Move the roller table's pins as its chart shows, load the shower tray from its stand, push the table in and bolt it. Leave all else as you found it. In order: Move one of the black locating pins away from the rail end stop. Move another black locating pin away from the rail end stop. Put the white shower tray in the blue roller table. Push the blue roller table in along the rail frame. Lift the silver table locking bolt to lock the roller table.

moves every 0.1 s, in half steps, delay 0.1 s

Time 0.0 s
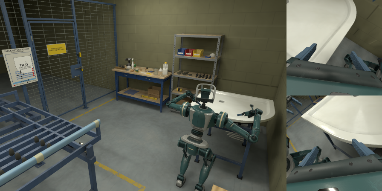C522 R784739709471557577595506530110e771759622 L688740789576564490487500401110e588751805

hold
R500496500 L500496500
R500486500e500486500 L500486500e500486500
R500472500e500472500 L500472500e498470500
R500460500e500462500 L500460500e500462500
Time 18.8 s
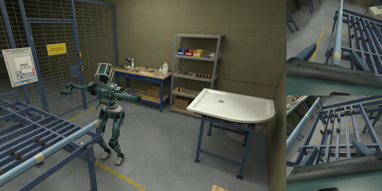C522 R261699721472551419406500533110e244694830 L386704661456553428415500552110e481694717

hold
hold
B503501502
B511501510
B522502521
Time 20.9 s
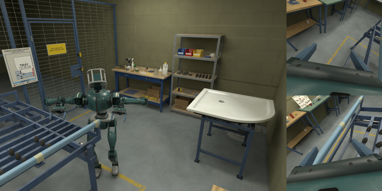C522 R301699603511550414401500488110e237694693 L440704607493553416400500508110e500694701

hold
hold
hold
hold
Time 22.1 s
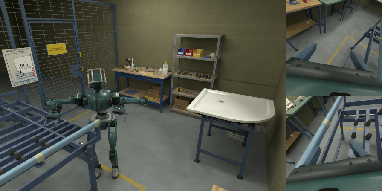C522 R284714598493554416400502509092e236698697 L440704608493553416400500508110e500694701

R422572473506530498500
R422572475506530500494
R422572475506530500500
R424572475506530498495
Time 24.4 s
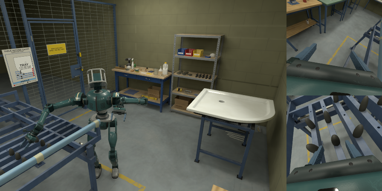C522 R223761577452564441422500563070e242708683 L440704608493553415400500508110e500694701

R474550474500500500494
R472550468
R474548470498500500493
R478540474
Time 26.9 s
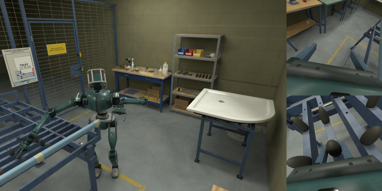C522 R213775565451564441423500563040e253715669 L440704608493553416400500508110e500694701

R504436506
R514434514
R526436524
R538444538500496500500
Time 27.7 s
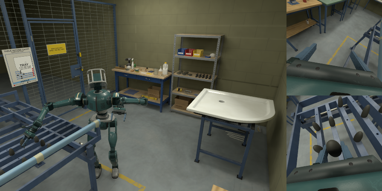C522 R226750578457564436417500555040e240705686 L440704608493553416400500508110e500694701

R556500547500464498500
R558504549500462498500
R558502549500462500500
R558502549500462500500
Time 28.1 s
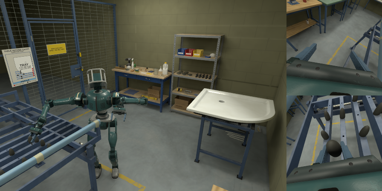C522 R238750588476564427405500532040e235702700 L440704608493553416400500508110e500694701

R558502549500462500500
R557502551500462500500
R557502551500462500500
R557500551500462498500
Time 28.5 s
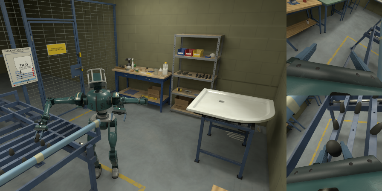C522 R250750599497564423400500504040e233701712 L440704608493553416400500508110e500694701

R557500553500462498500
R557502553500462500500
R557502553500462500500
R555500553500462500500e502498534
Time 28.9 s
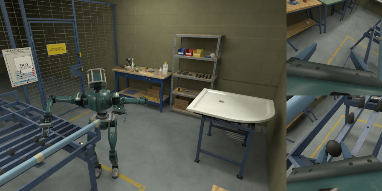C522 R263750611518564425403500476040e233699722 L440704608493553416400500508110e500694701

R555500553500462500500e504502534
R557500553500464500500
R557500555500464500500
R555500557500462498500
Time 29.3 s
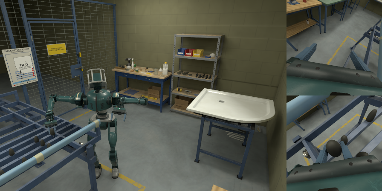C522 R275750623537564433413499451040e234698730 L440704608493553416400500508110e500694701

R555500557500462498500
R553500555502462500500
R553500555502462500500
R553500557500462500500
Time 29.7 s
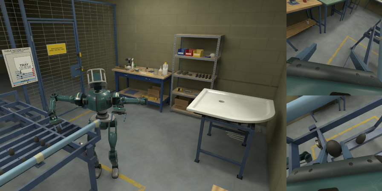C522 R287750635555565447430500428040e234698734 L440704608493553416400500508110e500694701

R553500557500464500500
R553500557500464500500
R553500557500464500500
R551500559500462500500e498508498
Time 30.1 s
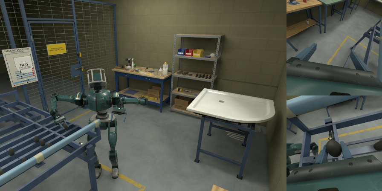C522 R298750647567565464453500412040e235699736 L440704608493553416400500508110e500694701

R551500559500462500500e496508496
R549500557500464500500e498504490
R549504557500466500500
R545514552500472500500
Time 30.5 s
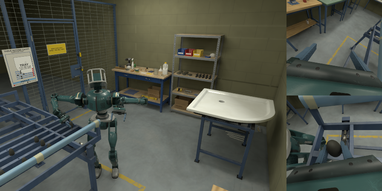C522 R309750660574565483479500402040e235700735 L440704608493553416400500508110e500694701

R540526544502480500500
R534538536502490500500
R530548532500496500500
R528552530
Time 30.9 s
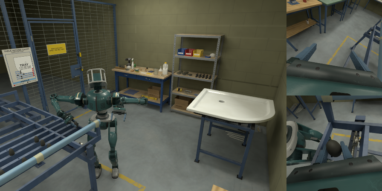C522 R318757669576565494491500400040e234699732 L440704608493553416400500508110e500694701

R524548526
R516534518
R510522512
R506510506
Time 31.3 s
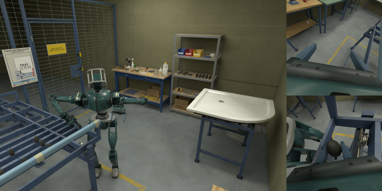C522 R322765674576564494491500400040e233699728 L440704608493553416400500508110e500694701

hold
hold
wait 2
R498500502
R494502504
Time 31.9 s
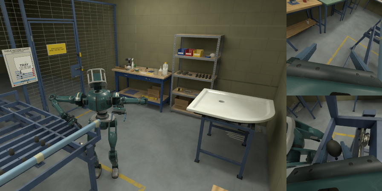C522 R323767675576565494491500400040e233699727 L440704608493553416400500508110e500694701

R490504504
R490504504
R492504504500500498500
R490504504
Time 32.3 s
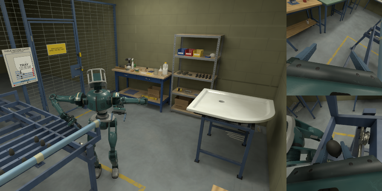C522 R321767676576565494491500400040e234699729 L440704608493553416400500508110e500694701

R490502504
R490502506
R490504506
R494506504
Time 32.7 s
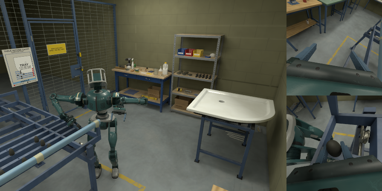C522 R319768677577564493491500400040e234698732 L440704608493553416400500508110e500694701

R498508500
R498510500
R500510500
R500510500
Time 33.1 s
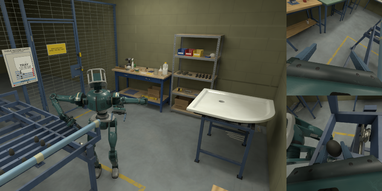C522 R318770677577564494491500400040e234698732 L440704608493553416400500508110e500694701

R500512500
R500512500
R500512500
R500510500
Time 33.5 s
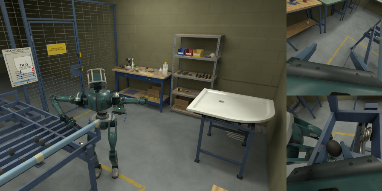C522 R318773677577564494491500400040e234699730 L440704608493553416400500508110e500694701

R500510500
R500510500
R498512500
R498512500
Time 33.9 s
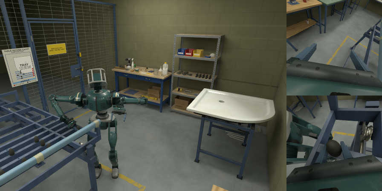C522 R318775677577564494492500400040e233699728 L440704608493553416400500508110e500694701

R500510500
R502510500
R500510500
R500510500
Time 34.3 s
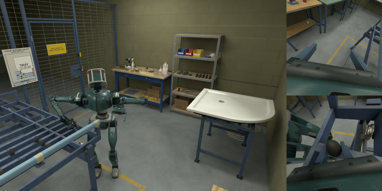C522 R318778677577564494492500400040e233700726 L440704608493553416400500508110e500694701

R500512500
R500500500
hold
hold
